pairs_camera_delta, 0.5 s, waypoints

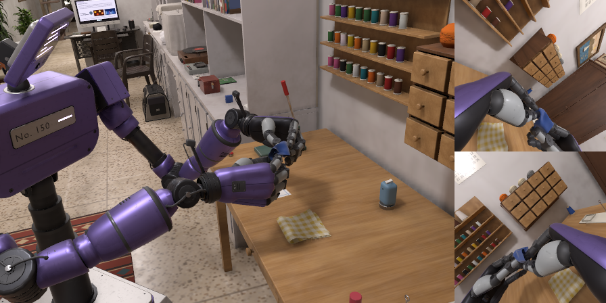R 152 30 1315, 49 -26 83, 87 9 -49, 0, tips 26 72 218, 37 93 221, 7 87 219, -22 88 213, -48 92 191. L 196 -16 1351, 1 50 -87, -100 8 3, 0, tips 24 -71 218, 37 -91 221, 6 -89 219, -22 -88 213, -48 -92 191. Camera 860, -9 -90 -42

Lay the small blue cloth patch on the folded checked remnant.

R: position x=-3 y=-5 z=-4 rotation rx=-19.8 ry=-1.6 rz=+3.3 thumb thumb_x=+3 thumb_y=+29 thumb_z=-11 index index_x=-2 index_y=-18 index_z=-7 middle middle_x=+1 middle_y=-7 middle_z=-4 ring ring_x=+0 ring_y=+0 ring_z=+0 | L: position x=+2 y=+13 z=+7 rotation rx=+0.0 ry=-0.1 rz=+0.1 thumb thumb_x=+5 thumb_y=-28 thumb_z=-10 index index_x=-2 index_y=+17 index_z=-6 middle middle_x=+1 middle_y=+6 middle_z=-3
